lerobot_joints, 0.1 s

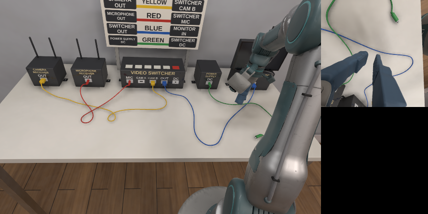R joints -2 21 103 3 62 -71, 520 26 103, -11 5 -99, -94 32 12, 19. Torso joints 34. Base. Camera -204 184 637, 71 19 -68, 31 -95 5
{"j1.pos": -1.6, "j2.pos": 20.8, "j3.pos": 103.0, "j4.pos": 3.2, "j5.pos": 62.3, "j6.pos": -71.0, "grip.pos": 21, "t1.pos": 34.5, "forward.pos": 0.0, "left.pos": 0.0, "turn_left.pos": 0.0}

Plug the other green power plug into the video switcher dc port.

{"j1.pos": -0.7, "j2.pos": 20.4, "j3.pos": 103.9, "j4.pos": 2.0, "j5.pos": 63.2, "j6.pos": -78.7, "grip.pos": 21, "t1.pos": 34.5, "forward.pos": 0.0, "left.pos": -0.2, "turn_left.pos": 0.0}
